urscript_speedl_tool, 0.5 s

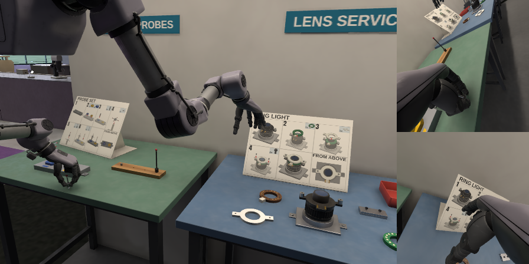R 189 279 1034, 0 100 7, 71 -5 70, 96, tips 15 -12 123, 26 105 124, 5 106 125, -16 106 122, -40 102 103. L -497 493 957, 0 100 0, -95 0 -33, 8, tips 15 -33 124, 21 -56 125, 5 -57 125, -11 -40 59, -27 -38 53. Base. Camera 1399, 1 28 96, 100 -2 0

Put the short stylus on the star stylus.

speedl(in_tool([0.000, 0.000, 0.000, 0.00, 0.00, 0.00]), a=5) # right
rq_move(0) # right
set_thumb([0.000, 0.000, 0.000]) # right
set_index([0.000, 0.000, 0.000]) # right
set_middle([0.000, 0.000, 0.000]) # right
set_ring([0.000, 0.000, 0.000]) # right
set_little([0.000, 0.000, 0.000]) # right
speedl(in_tool([-0.049, 0.018, -0.075, -0.01, 0.00, -0.48]), a=5) # left
rq_move(255) # left
set_thumb([-0.002, 0.000, 0.000]) # left
set_index([0.000, 0.000, 0.000]) # left
set_middle([0.000, 0.000, 0.000]) # left
set_ring([0.000, -0.002, -0.002]) # left
set_little([0.000, -0.002, -0.003]) # left
set_base([0.000, 0.000, 0.000])
